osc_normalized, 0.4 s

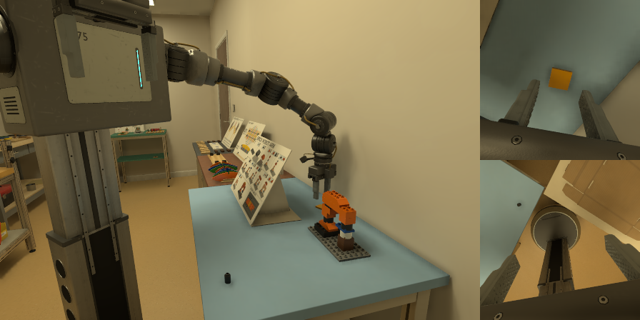R 363 -133 487, 0 0 -100, 0 -100 0, 110. L 478 603 58, 0 0 -100, 42 91 0, 52. Camera 739 -378 439, -53 81 -23, 84 54 -3

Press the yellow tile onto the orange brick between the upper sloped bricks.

[0.000, 0.000, 0.000, 0.000, 0.000, 0.000, -1.00, 0.004, 0.000, -0.215, 0.000, -0.003, 0.015, 0.06]
